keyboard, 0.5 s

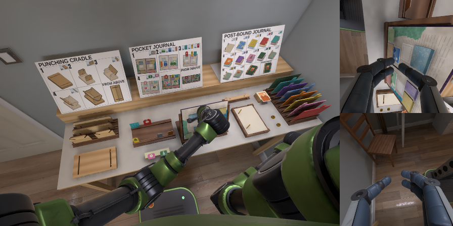R 587 706 65, 13 71 -69, -99 4 -15, 21, tips 0 -20 145, 12 18 147, -12 18 146. L 159 711 376, 1 99 16, -24 -15 96, 8, tips 0 13 146, 12 -12 146, -12 -12 146. Base. Camera 1704, 0 85 53, 100 0 0

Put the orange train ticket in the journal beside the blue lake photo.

L> d3 r9 s10 z4 thumb 0 1 0 index 0 -1 0 middle 0 -2 0
